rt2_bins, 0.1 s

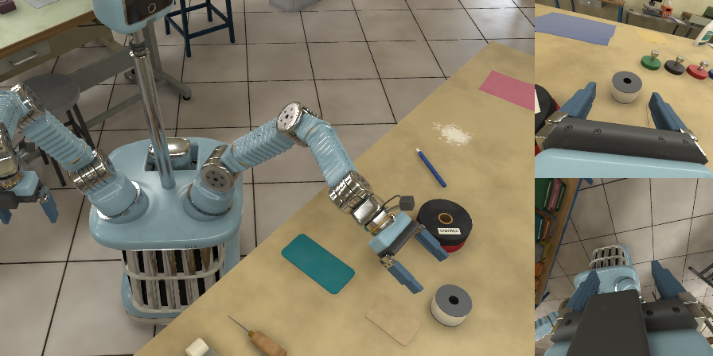R 424 -202 933, 0 0 -100, 0 -100 0, 94. L 594 652 931, 65 66 -37, 71 -70 0, 94. Camera 1109 302 1782, -68 3 -74, 4 100 0

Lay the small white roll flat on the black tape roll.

0 128 128 128 128 128 128 0 135 133 123 131 125 123 1
